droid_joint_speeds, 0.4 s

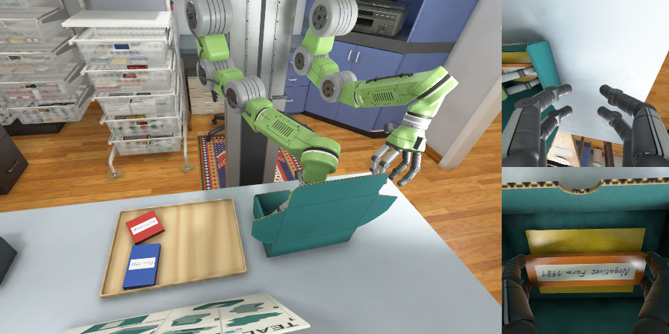R joints -25 10 65 17 37 -113 -31, 543 21 901, 0 0 -100, -7 100 0, 126, tips 19 -86 139, 18 87 138, -18 87 138, -18 -86 138. L joints 18 -23 88 54 68 -137 -51, 514 267 1030, 25 -20 -95, 4 98 -20, 39, tips 18 27 147, 18 -27 146, -18 -28 146, -18 27 147. Torso joints 758. Base. Camera 955 -227 1500, -74 16 -65, 17 98 5

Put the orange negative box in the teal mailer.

[0.00, 0.02, -0.06, 0.00, -0.03, 0.05, -0.03, 0.00, 0.000, -0.055, -0.021, 0.000, 0.085, -0.029, 0.000, 0.091, -0.029, 0.000, -0.087, -0.029, 0.00, 0.02, -0.01, -0.01, 0.00, 0.00, 0.00, 0.69, 0.000, 0.000, 0.000, 0.000, 0.000, 0.000, 0.000, 0.000, 0.000, 0.000, 0.000, 0.000, 0.000, 0.000, 0.000, 0.000]
